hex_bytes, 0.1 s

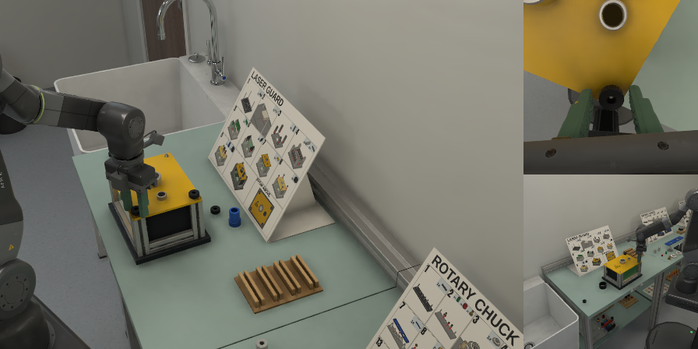R -296 895 1166, 0 100 0, 83 0 -55, 38. Base. Camera 1923, -1 57 82, 100 1 0

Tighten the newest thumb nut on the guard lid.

8008008008047FF58AA7B800800800
